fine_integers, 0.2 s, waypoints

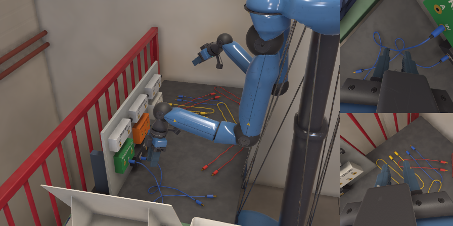R 431 -401 333, 65 -35 -67, -47 -88 0, 28. L 470 238 174, 19 17 -97, 62 -79 -2, 28. Base. Camera 32 1381 1157, 25 -81 -53, -96 -28 -3
43061,-40135,33254,26242,-6592,11652,2777,46979,23841,17448,-28561,-9810,-3591,2802,0,0,0

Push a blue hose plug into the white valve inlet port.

42922,-40133,33318,26236,-6594,11671,2777,43519,23955,15832,-26650,-13984,-2764,2802,-17,-3,1
